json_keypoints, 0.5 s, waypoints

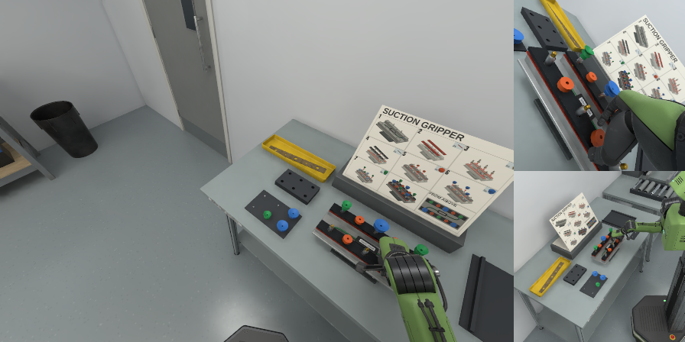R 395 -313 966, -5 -23 -97, 97 -23 1, 25, tips 13 20 124, 16 75 125, 7 45 69, -10 42 60. Base. Camera 128 12 1598, 66 11 -74, 17 -99 0
{"arm": {"points": [400.4, -285.1, 1082.4, 372.7, -307.6, 965.6, 416.4, -317.9, 965.9], "thumb": [13.4, 19.9, 123.8], "index": [15.8, 75.0, 125.4], "middle": [6.6, 44.7, 68.7], "ring": [-9.9, 42.0, 60.2]}, "base": [0.0, 0.0, 0.000]}

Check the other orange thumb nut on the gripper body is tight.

{"arm": {"points": [400.4, -284.7, 1082.4, 373.9, -307.7, 965.7, 415.1, -317.5, 966.0], "thumb": [14.2, 20.6, 124.8], "index": [14.6, 72.5, 125.2], "middle": [6.6, 43.5, 74.3], "ring": [-9.9, 39.8, 66.1]}}
